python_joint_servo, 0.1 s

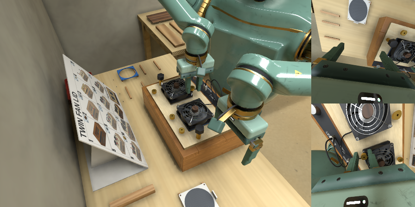R joints 142 12 -117 113 146 -74 40, 391 -19 162, 1 1 -100, 89 -46 0, 28. L joints 130 39 -109 96 146 -107 67, 516 210 199, 0 0 -100, -33 -94 0, 107. Torso joints 269. Base. Camera 844 322 660, -44 -55 -71, -73 68 -6
right.servo_j([2.479, 0.214, -2.040, 1.965, 2.541, -1.295, 0.705])
right.gripper.move(0.028)
left.servo_j([2.265, 0.687, -1.905, 1.670, 2.548, -1.867, 1.165])
left.gripper.move(0.107)
torso.move(0.269)
base.move(0.000, 0.000, 0.000)

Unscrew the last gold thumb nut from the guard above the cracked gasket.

right.servo_j([2.521, 0.210, -2.083, 1.982, 2.570, -1.253, 1.137])
left.servo_j([2.268, 0.683, -1.906, 1.675, 2.548, -1.866, 1.172])
